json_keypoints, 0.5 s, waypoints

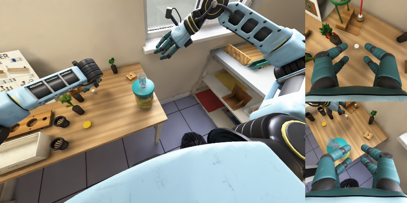R 505 -219 298, 37 57 -73, 84 -55 0, 22, tips 19 -19 131, 19 19 131, -19 19 131, -19 -19 131. L 617 151 129, 56 34 -75, 52 -85 0, 38, tips 19 27 132, 19 -27 131, -19 -27 131, -19 27 131. Base. Camera 119 -27 558, 51 -20 -84, -37 -93 0
{"right": {"points": [460.6, -287.0, 386.1, 488.1, -207.6, 297.9, 522.9, -230.4, 298.1], "thumb": [18.6, -18.9, 130.7], "index": [18.6, 18.9, 130.9], "middle": [-18.6, 19.1, 131.1], "ring": [-18.6, -19.3, 130.9]}, "left": {"points": [549.6, 110.0, 219.5, 632.2, 126.8, 129.3, 602.1, 175.8, 129.3], "thumb": [18.6, 26.9, 131.5], "index": [18.6, -26.9, 130.8], "middle": [-18.6, -26.8, 131.1], "ring": [-18.6, 26.9, 131.3]}, "base": [0.0, 0.0, 0.000]}

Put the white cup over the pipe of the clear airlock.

{"right": {"points": [460.6, -287.4, 385.5, 488.0, -207.3, 297.9, 523.0, -230.1, 297.9], "index": [18.6, 19.1, 131.5], "middle": [-18.6, 18.8, 130.3], "ring": [-18.6, -19.8, 131.1]}, "left": {"points": [618.9, 119.0, 175.6, 691.1, 164.0, 86.3, 646.3, 199.7, 86.4], "middle": [-18.6, -26.9, 131.0], "ring": [-18.6, 26.9, 131.2]}, "base": [0.0, -0.4, 0.000]}
